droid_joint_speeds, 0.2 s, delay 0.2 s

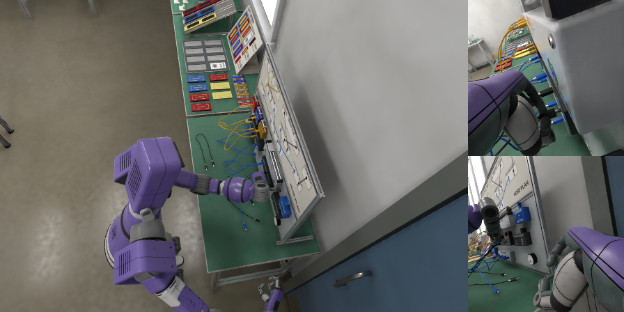R joints 59 46 -80 37 1 77 102, 475 -264 120, -10 86 -50, 80 37 47, 12, tips 18 28 106, 18 66 108, 6 43 74, -10 40 66. L joints 52 1 -26 70 -30 -107 106, 568 203 148, 28 12 -95, 3 -99 -11, 0, tips 18 -36 106, 19 -57 107, 6 -45 62, -10 -44 55. Torso joints 526. Base. Camera 167 -446 1576, 17 50 -85, 98 -19 8

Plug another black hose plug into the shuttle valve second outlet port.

[0.00, -0.02, 0.00, -0.03, 0.00, 0.02, 0.00, 0.88, 0.000, 0.000, 0.000, 0.000, 0.000, 0.000, 0.000, 0.000, 0.000, 0.000, 0.000, 0.000, 0.09, -0.04, 0.01, -0.17, 0.01, 0.07, 0.03, 1.00, 0.006, -0.023, -0.013, 0.005, 0.020, -0.015, 0.000, 0.000, 0.000, 0.000, 0.000, 0.000, 0.000, 0.000, 0.000, 0.00]
